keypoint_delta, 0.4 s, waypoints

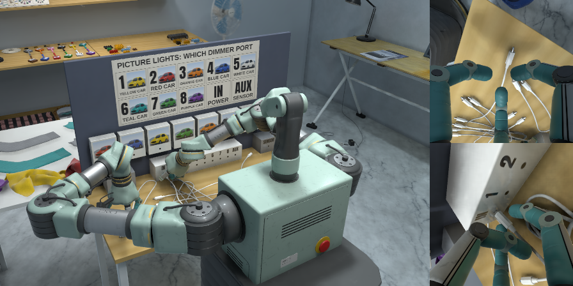R -185 887 1415, -47 73 50, 29 66 -69, 31, tips 0 29 102, 18 10 147, -18 11 147. L -276 857 1082, 0 100 0, -100 0 7, 27, tips 0 22 132, 19 -11 132, -19 -11 132. Base. Camera 924, 0 47 88, 100 0 0

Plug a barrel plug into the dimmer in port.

R504498478511500507506500505t500500500i500500500m500500500 L500500500496500500505500500t500500500i500500500m501500500
